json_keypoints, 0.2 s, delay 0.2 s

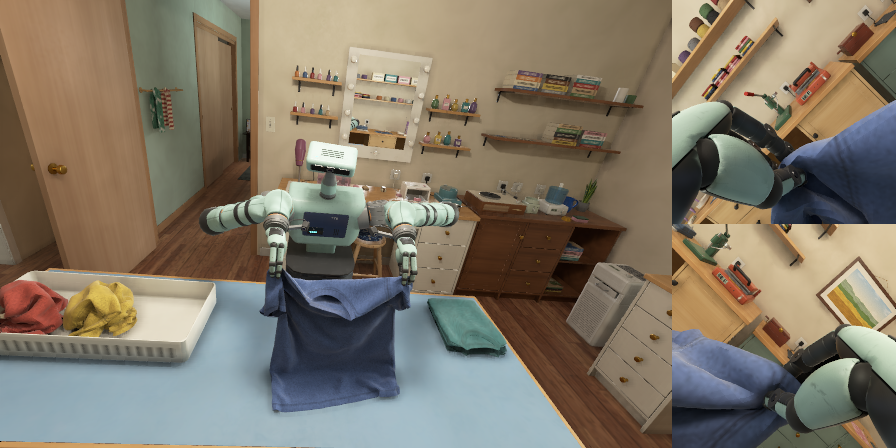R 691 -150 1099, 49 0 -87, 87 0 49, 0, tips 15 39 102, 18 50 106, 4 45 104. L 692 168 1098, 49 0 -87, -87 0 -49, 0, tips 15 -38 102, 18 -49 106, 3 -40 103. Base. Camera 1306 -98 1514, -91 11 -41, 7 99 11
{"right": {"points": [632.9, -150.7, 1203.8, 682.6, -150.2, 1094.1, 700.1, -150.2, 1103.9], "thumb": [14.8, 39.2, 101.9], "index": [18.3, 49.6, 106.2], "middle": [4.4, 44.7, 104.1]}, "left": {"points": [633.4, 167.9, 1202.6, 683.1, 167.7, 1092.9, 700.6, 167.7, 1102.7], "thumb": [15.5, -38.1, 102.5], "index": [18.3, -48.8, 105.5], "middle": [2.7, -40.0, 102.9]}, "base": [0.0, 0.0, 0.000]}

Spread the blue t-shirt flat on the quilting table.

{"right": {"points": [597.2, -150.1, 1160.3, 630.1, -149.6, 1044.4, 648.8, -149.6, 1051.5], "thumb": [18.3, 69.8, 80.5], "index": [15.9, 20.0, 89.8], "middle": [4.3, 33.9, 98.1]}, "left": {"points": [598.3, 168.3, 1159.2, 631.0, 168.1, 1043.3, 649.8, 168.1, 1050.3], "thumb": [18.8, -70.5, 79.6], "index": [15.7, -20.7, 89.5], "middle": [4.3, -31.9, 97.7]}}
